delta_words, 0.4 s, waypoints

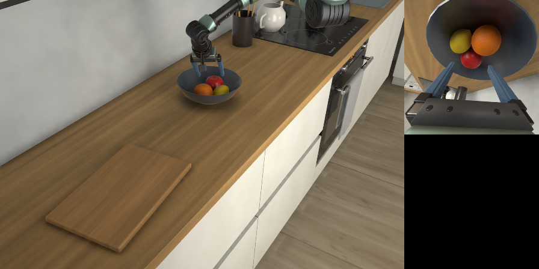R 34 736 1490, 20 85 49, -98 12 18, 80. Camera 845, 0 56 83, 100 0 0

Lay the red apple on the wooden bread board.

R right 18 down 73 away 45 tipaway 0
